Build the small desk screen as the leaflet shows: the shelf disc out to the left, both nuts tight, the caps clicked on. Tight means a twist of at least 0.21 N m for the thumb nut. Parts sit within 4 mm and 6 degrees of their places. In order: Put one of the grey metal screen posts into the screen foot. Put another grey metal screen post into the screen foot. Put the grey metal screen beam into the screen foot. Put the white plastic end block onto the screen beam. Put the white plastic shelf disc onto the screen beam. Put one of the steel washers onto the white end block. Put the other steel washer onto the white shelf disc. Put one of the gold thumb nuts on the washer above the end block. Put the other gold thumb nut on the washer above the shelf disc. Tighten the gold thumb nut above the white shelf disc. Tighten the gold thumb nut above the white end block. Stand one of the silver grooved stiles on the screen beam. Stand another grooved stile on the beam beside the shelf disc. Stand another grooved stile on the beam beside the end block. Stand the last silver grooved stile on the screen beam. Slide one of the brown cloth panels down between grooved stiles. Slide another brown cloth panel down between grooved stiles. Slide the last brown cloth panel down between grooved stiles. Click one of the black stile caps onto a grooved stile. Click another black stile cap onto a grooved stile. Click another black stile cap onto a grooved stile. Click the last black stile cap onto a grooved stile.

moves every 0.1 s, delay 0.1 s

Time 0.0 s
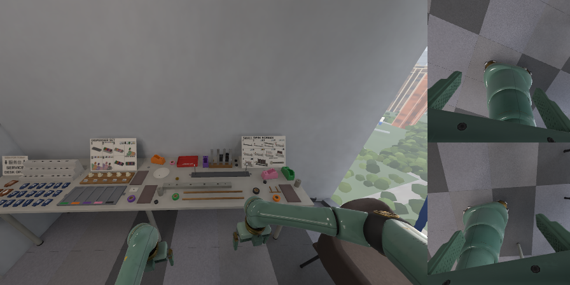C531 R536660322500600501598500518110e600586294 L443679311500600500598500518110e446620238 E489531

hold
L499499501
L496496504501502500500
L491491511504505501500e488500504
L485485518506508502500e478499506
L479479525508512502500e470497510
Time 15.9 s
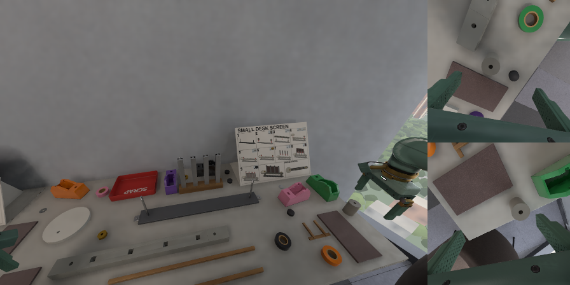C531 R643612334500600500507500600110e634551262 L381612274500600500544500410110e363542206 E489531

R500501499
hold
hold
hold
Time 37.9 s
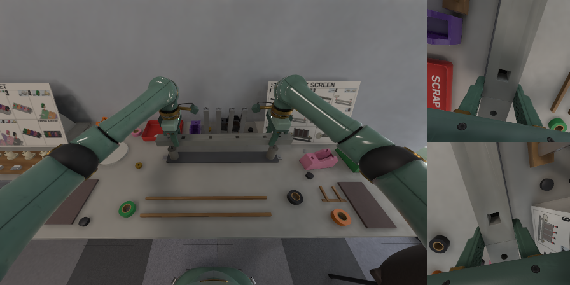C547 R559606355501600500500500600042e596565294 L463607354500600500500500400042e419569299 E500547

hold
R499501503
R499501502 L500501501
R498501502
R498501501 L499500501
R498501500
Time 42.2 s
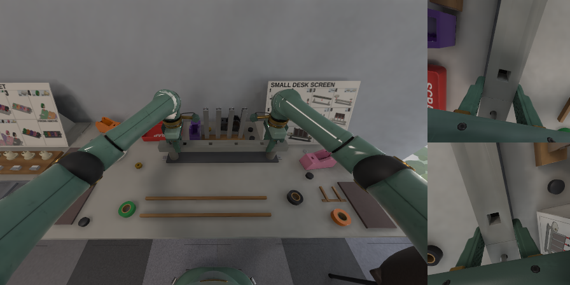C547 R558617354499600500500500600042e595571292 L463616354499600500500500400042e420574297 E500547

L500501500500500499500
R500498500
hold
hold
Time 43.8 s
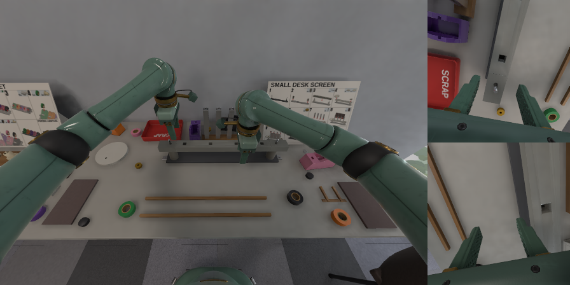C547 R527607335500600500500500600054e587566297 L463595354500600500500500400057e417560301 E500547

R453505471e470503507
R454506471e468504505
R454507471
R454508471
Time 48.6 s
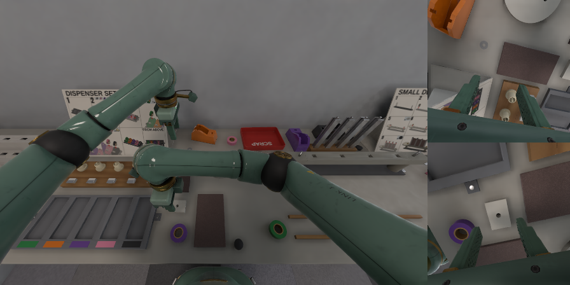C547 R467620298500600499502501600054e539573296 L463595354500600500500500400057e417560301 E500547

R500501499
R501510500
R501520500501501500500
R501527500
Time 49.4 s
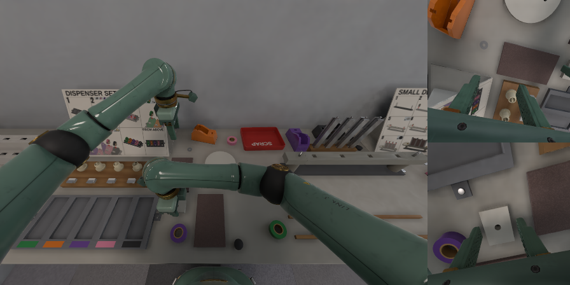C547 R467633298501600500503500600054e539581292 L463595354500600500500500400057e417560301 E500547

hold
hold
R500499499
R500499499500500501460
R500499499500500500460
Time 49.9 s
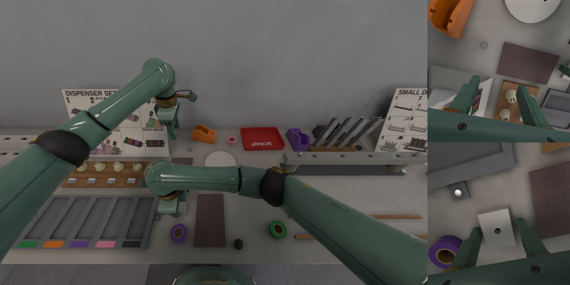C547 R467636298500600500503500600054e539582291 L463595354500600500500500400057e417560301 E500547

R500500500500500500460
R500500500500500500490
R500500500500500500490
R500500499500500500490
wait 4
R506487501
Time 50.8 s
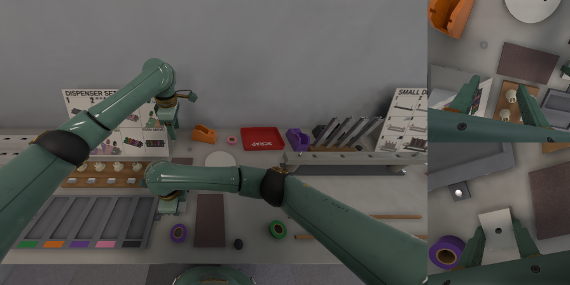C547 R467636298500600500503500600041e539582291 L463595354500600500500500400057e417560301 E500547

R515475502
R531471505
R545475506e542490514
R553480508
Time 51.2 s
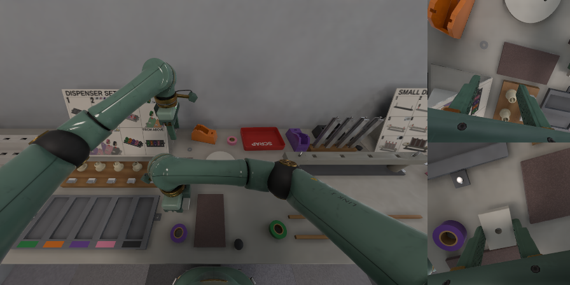C547 R474628299499600501503499600041e546578295 L463595354500600500500500400057e417560301 E500547

R555484508
R555485509499499499500
R555486509e553490500
R556487508e552492495
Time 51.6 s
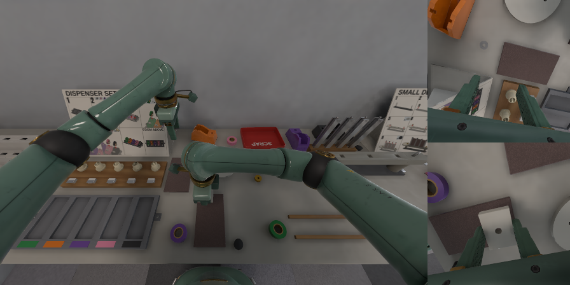C547 R495621302499600501502499600041e568575298 L463596354500600500500500400057e417560301 E500547

R556488508e552491490
R556488509e552489486
R556488508e551488482
R557489508e549489479
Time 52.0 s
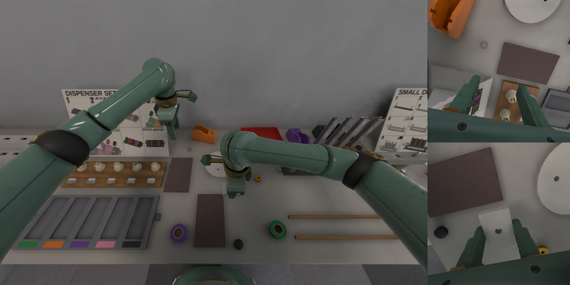C547 R518616306499600500502500600041e589571294 L463595354500600500500500400057e417560301 E500547

R557489508e547489475
R557490509
R556490508
R556490508
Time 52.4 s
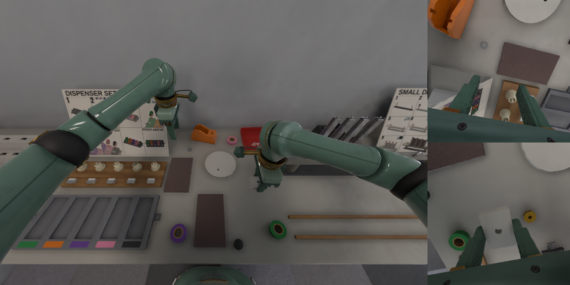C547 R538612309499600500502500600041e609567284 L463595354500600500500500400057e417560301 E500547

R556490508
R556491509500499500500
R556491508
R556491508
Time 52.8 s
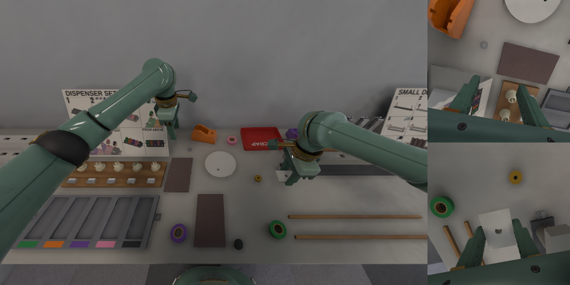C547 R561608312500600500502500600041e623561271 L463595354500600500500500400057e417560301 E500547

R556492508
R556492509
R555492508
R555493508
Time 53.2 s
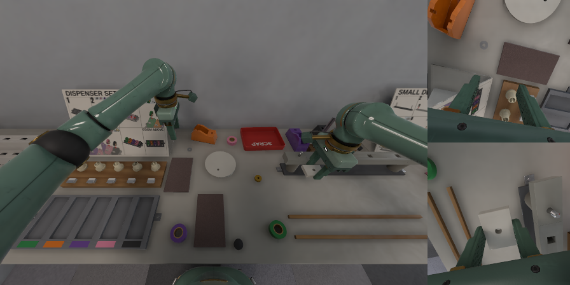C547 R588605316499600500501500600041e631554258 L463595354500600500500500400057e417560301 E500547

R555493508
R556493508
R556494508
R556495509
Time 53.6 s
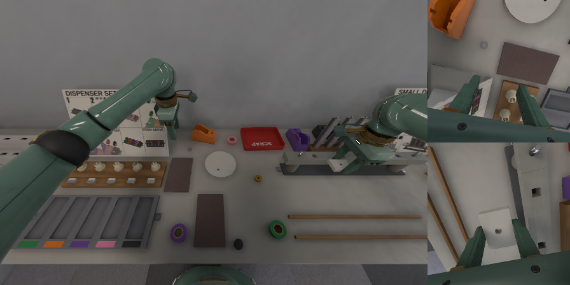C547 R611602320499600500501500600041e635550251 L463595354500600500500500400057e417560301 E500547

R556495509
R555496509501499499500
R553498508
R544501507
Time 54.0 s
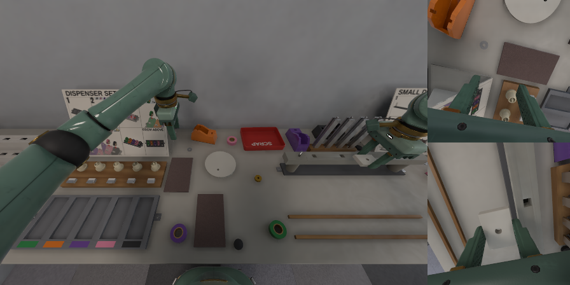C547 R634600323499600500500500600041e635549251 L463595354500600500500500400057e417560301 E500547

R533502505
R518502503
hold
hold
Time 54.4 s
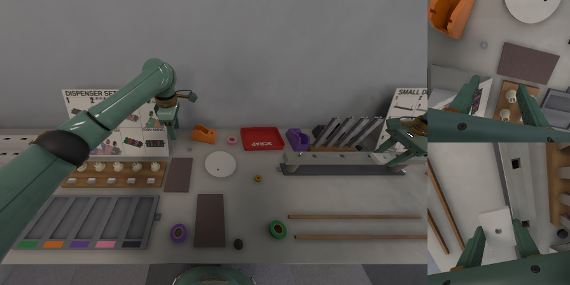C547 R649601325499600500500500600041e634551254 L463595354500600500500500400057e417560301 E500547

hold
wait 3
R499499500
hold
hold
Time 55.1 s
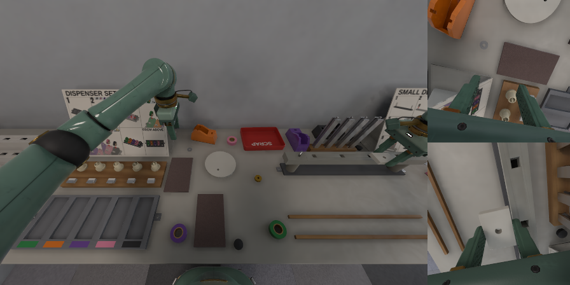C547 R649601326500600501500499600041e634551254 L463595354500600500500500400057e417560301 E500547

hold
B501497500
B504486500
B509471500
R503503500 B513458500
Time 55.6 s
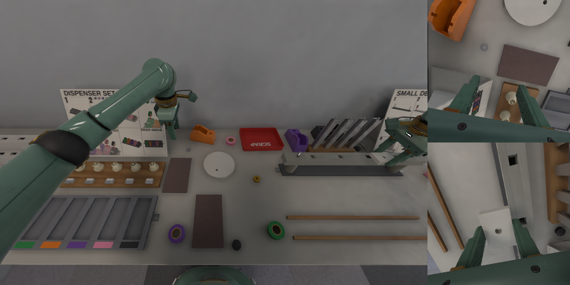C547 R649600326500600501500499600041e635551255 L463595354501600500500500400057e418560302 E500547

B516449500
B517445500
B517445500
B515451500
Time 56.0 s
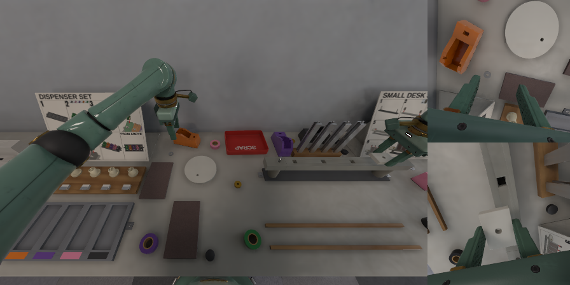C547 R648601326500600500500500600041e631551253 L463595354500600500500500400057e414560300 E500547

B512461500
B507475500
B503489500
hold
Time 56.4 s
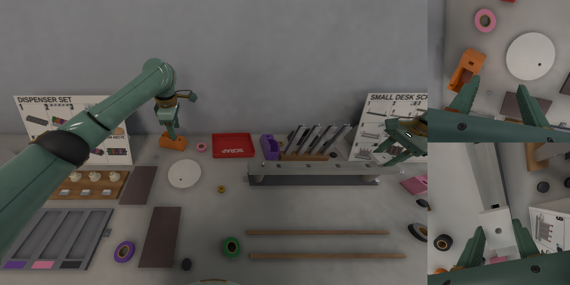C547 R648602326499600500500500600041e632551254 L462595354500600500500500400057e416560301 E500547

hold
hold
hold
hold
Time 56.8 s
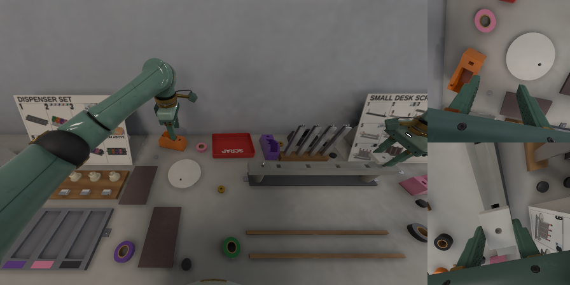C547 R648601326500600500500500600041e633551254 L463595354500600500500500400057e417560301 E500547

hold
hold
hold
R511502499
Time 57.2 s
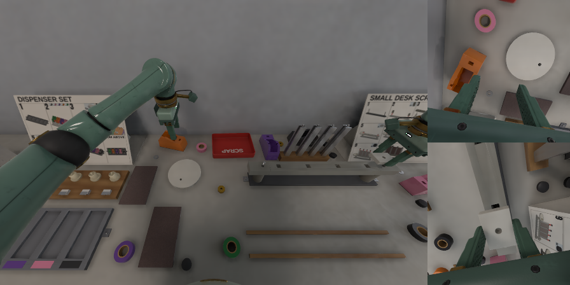C547 R648601326500600501500499600041e634551254 L463595354500600500500500400057e417560301 E500547

R521504498
R526504499
R523504499
R514502499
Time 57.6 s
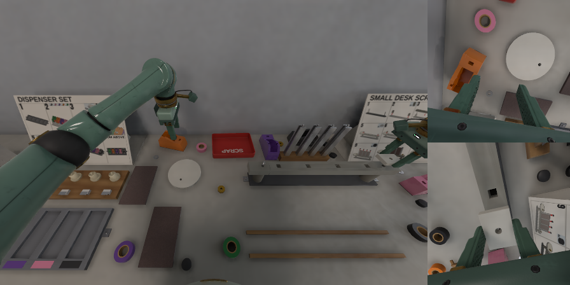C547 R656603325499600500500500600041e633552256 L463595354500600500500500400057e417560301 E500547

hold
hold
hold
R500500500
R500502500
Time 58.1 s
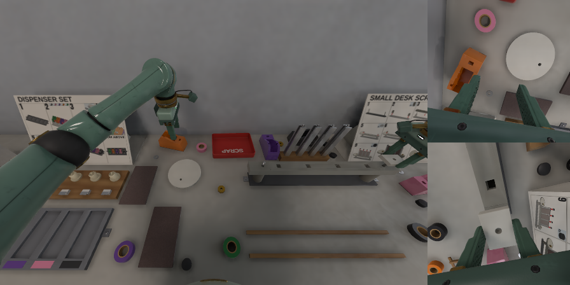C547 R659603325500600500500500600041e632552257 L463595354500600500500500400057e417560301 E500547

R499504500
R499505500
R499505499
R500505499
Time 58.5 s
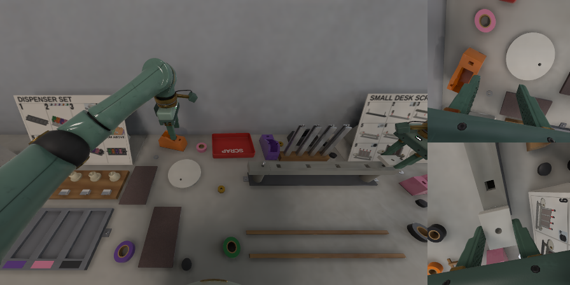C547 R659605325500600501500499600041e632552258 L463595354500600500500500400057e417560301 E500547

R500504499
R500504500
R500504500
R500505499
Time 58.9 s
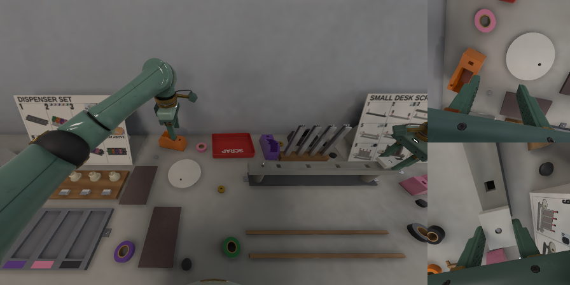C547 R659607325500600501500499600041e632553258 L463595354500600500500500400057e417560301 E500547

R500505499
R500505499
R499504500
R500504500
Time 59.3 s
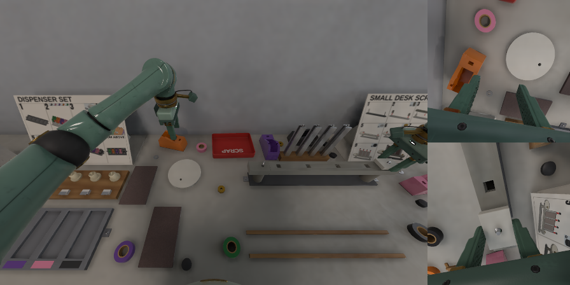C547 R659609325500600500500500600041e632554258 L463595354500600500500500400057e417560301 E500547

R500504499
R500503499
hold
hold
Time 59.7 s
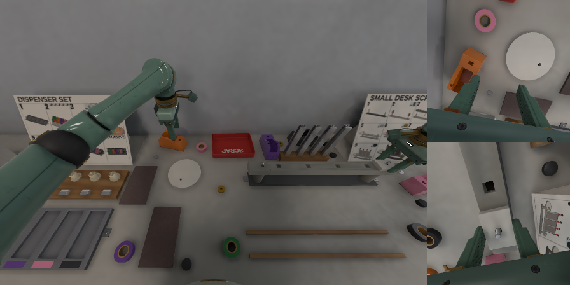C547 R659611325500600501500499600041e632555257 L463595354500600500500500400057e417560301 E500547

R500501500500500500515
R500500499
hold
hold
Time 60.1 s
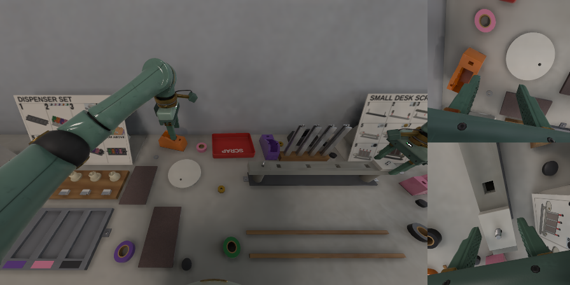C547 R659611325500600501500499600056e632555257 L463596354500600500500500400057e417560301 E500547

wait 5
R500499500
hold
hold
hold
R497484499500501500500 L498505497500505500500
R492470499500502500500 L496512495500510500500
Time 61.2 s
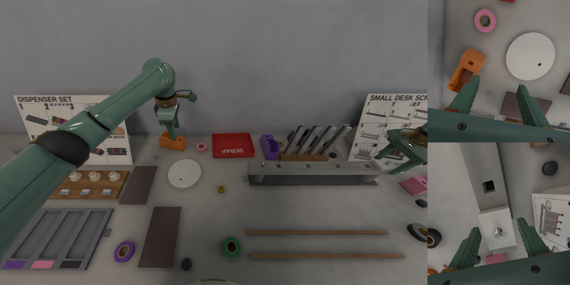C547 R659611325500600500500500600056e632555258 L463596354500600500499500400057e417560301 E500547

R477465499500504500500 L494518494500514500500
R461470498500506500500 L494521493500516500500
R450478497500507500500 L494523493500517500500
R445485497499507501500 L494523493500518500523
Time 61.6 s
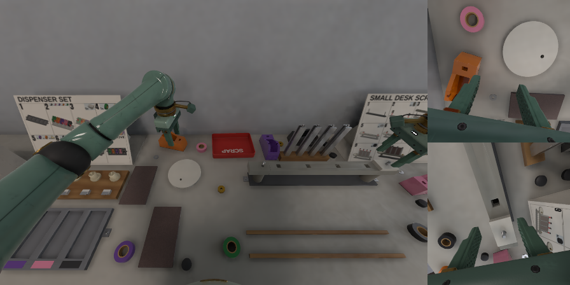C547 R648597325501600501507499600056e634550254 L460603352500600500479500402057e415566299 E500547

R442490497499506501500 L495523494500518500500
R441493498499506501500 L495523494500518500500
R441496497500507501500 L495523494500517500500e501521488
R441497497500507501500 L495522493501517500500
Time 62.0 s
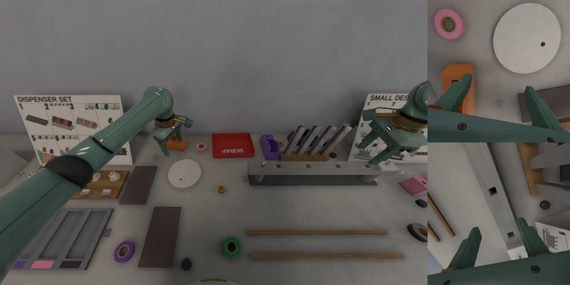C547 R627594324501600501515499599056e635548252 L459612350500600499457500410080e414574295 E500547

R441498497499507501500 L495522493501517500500
R442498498499507501500 L494521494500517500500
R441500498500507501500 L495518495500514500500
R441501497500507501524 L497513496500510500500
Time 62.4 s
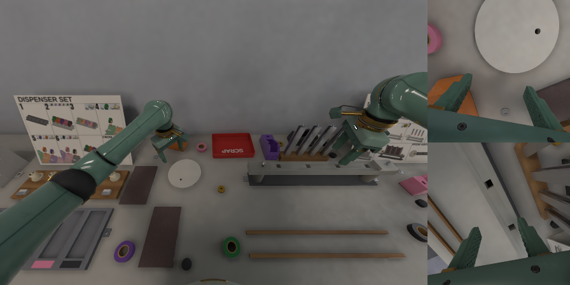C547 R600593323501600501526499596056e633550258 L456623347500600500434500425080e414582290 E500547

R442502497499507501500
R442503497499507501500 L500502499
R442504497500506501500
R442504497500506501500
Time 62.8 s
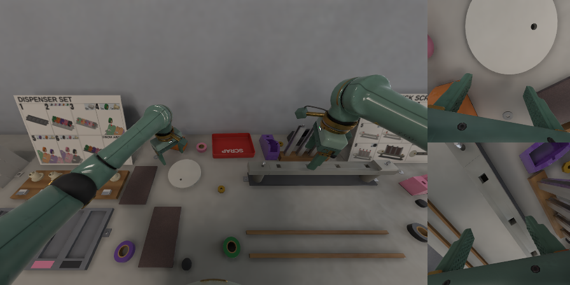C547 R576594322501600500536500593080e627552269 L456625346500600500429500429080e414584288 E500547

R443505497500507501500
R443506498500507500500
R443507498500507500500
R443508497500507500500
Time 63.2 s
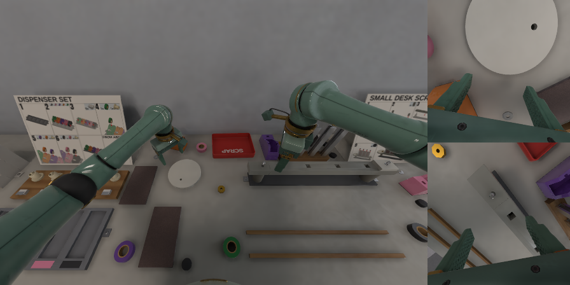C547 R556596322500600500544500590080e615553283 L456625346500600500430500429080e414584288 E500547

R443509497500507501500e460507528
R444510497500507501500e458509525
R444512497500506501500e456509523
R445514498501506501500e454509520
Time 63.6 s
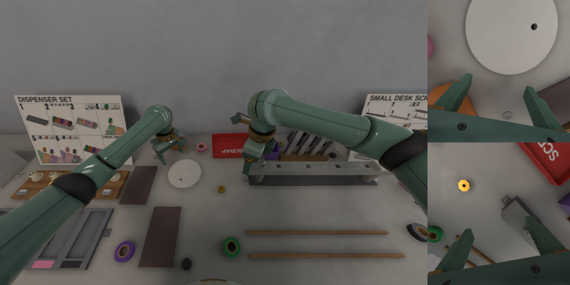C547 R529601321501600500554500584080e599555295 L456625346500600500430500429080e414584288 E500547

R445516498501507501500e453510516
R446518498501507501500e451512511
R447521497500507501500e451514507
R449524497500507501500e451517503
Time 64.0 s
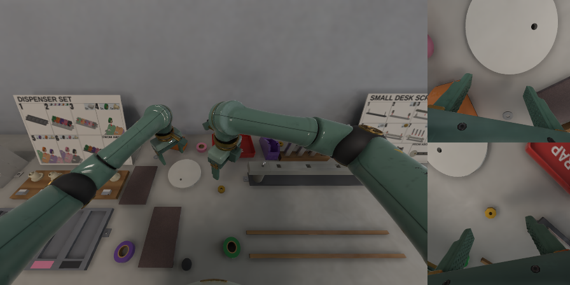C547 R506608320500600500562500579080e579559303 L456625346500600500430500429080e414584288 E500547

R452529498501507501500e454520498
R457533499501506501500e457522494
R468532499501505501500e468521491
R480527499500504501500
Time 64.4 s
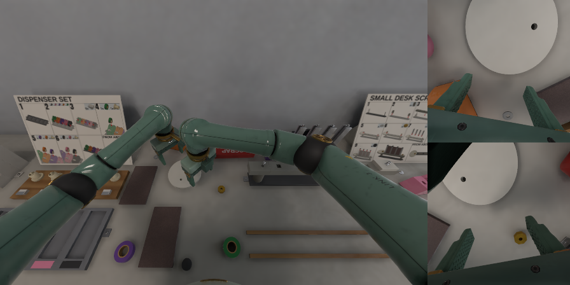C547 R487620319501600500569500573080e559566302 L456625346500600500430500429080e414584288 E500547

R491515500
R497506500
hold
R501500500501500500500
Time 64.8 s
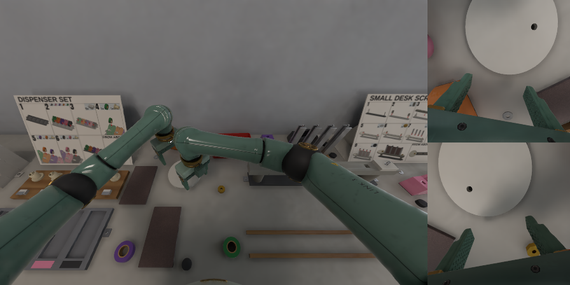C547 R483626319500600499571500571080e553571300 L456625346500600500430500429080e414584288 E500547

hold
hold
hold
hold
R499511499 L500510498
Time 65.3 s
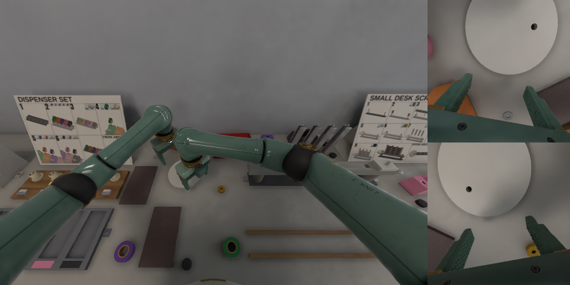C547 R483626319500600500571500571080e553571300 L456625346500600500430500429080e414584288 E500547

R497521499 L500521498
R497525499 L500525498
R499521500 L499521499
R501513500 L500512499
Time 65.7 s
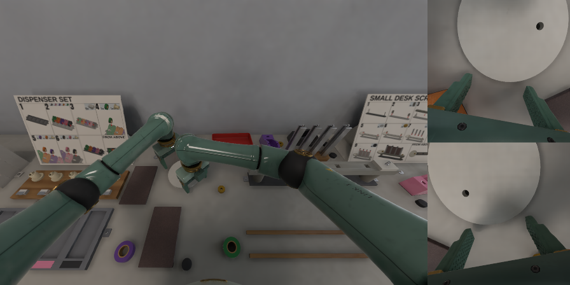C547 R483634319500600500571500570080e552574298 L456633346500600499430500429080e416587286 E500547

hold
R500500499
hold
hold
